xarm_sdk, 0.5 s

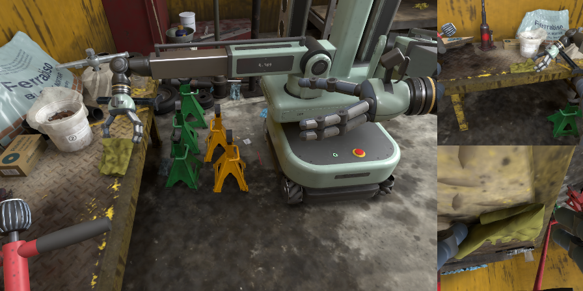R 253 -836 472, 75 -4 -66, 17 98 14, 84, tips 0 -51 145, 12 50 147, -12 50 147. L 540 -370 759, -27 -95 -18, -96 28 0, 126, tips 0 75 145, 12 -74 147, -12 -74 147. Camera 916 -546 1024, -73 3 -68, 8 100 -4
right.set_servo_cartesian([253.1, -835.7, 472.1, 168.0, 47.6, 161.2])
right.set_gripper_position(569)
right.move_thumb(0.0, -51.2, 145.4)
right.move_index(11.5, 50.4, 146.7)
right.move_middle(-11.5, 50.2, 146.5)
left.set_servo_cartesian([540.1, -369.8, 759.5, -179.8, -79.8, -106.3])
left.set_gripper_position(850)
left.move_thumb(0.0, 75.1, 145.5)
left.move_index(11.5, -74.1, 146.5)
left.move_middle(-11.5, -74.1, 146.5)

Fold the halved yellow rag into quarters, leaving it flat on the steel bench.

right.set_servo_cartesian([258.5, -834.4, 475.4, 171.9, 47.9, 162.4])
right.set_gripper_position(428)
right.move_thumb(0.0, -42.2, 145.4)
right.move_index(11.5, 38.4, 146.7)
right.move_middle(-11.5, 38.2, 146.5)
left.set_servo_cartesian([540.4, -369.9, 759.2, -179.9, -79.8, -106.3])
